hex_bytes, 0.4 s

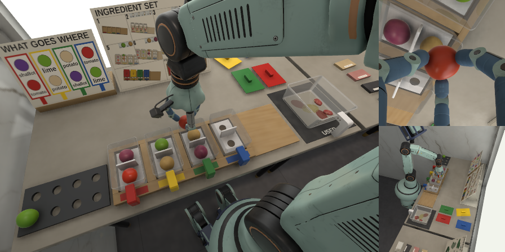R -11 404 282, -1 100 0, -29 0 96, 35, tips 0 -25 146, 22 13 146, -23 13 147. Base. Head -29 57. Camera 528, 0 84 54, 100 0 0

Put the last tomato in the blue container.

2FD82D8178107FA79EDB8800800800800800800800800800800800800800800
